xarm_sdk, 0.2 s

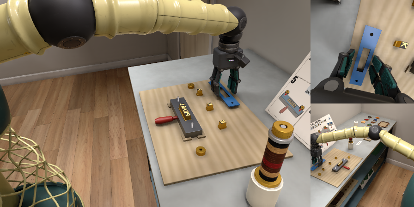R 965 87 40, 0 0 -100, -98 -18 0, 51. Camera 747 -606 468, -4 82 -57, 100 -1 -8
arm.set_servo_cartesian([965.2, 87.4, 39.8, -179.9, 0.2, -79.5])
arm.set_gripper_position(386)

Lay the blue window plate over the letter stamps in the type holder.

arm.set_servo_cartesian([964.9, 87.1, 34.5, -179.9, 0.1, -79.5])
arm.set_gripper_position(377)
